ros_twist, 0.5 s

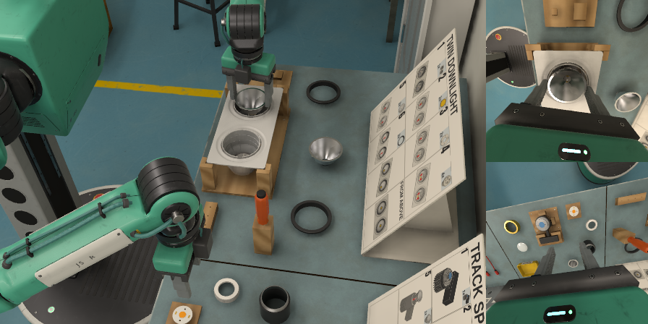R 501 -472 1033, 0 1 -100, 0 100 1, 50. L 490 85 908, 0 0 -100, 98 -17 0, 75. Base. Camera 738 -957 1868, -18 65 -74, 98 19 -6

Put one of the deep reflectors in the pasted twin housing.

right_twist: {linear: {x: 0.000, y: 0.000, z: 0.000}, angular: {x: 0.00, y: 0.00, z: 0.00}}
right_gripper: {position: 0.050}
left_twist: {linear: {x: -0.001, y: 0.001, z: -0.012}, angular: {x: 0.00, y: 0.00, z: 0.00}}
left_gripper: {position: 0.073}
cmd_vel: {linear: {x: 0.000, y: 0.000}, angular: {z: 0.000}}
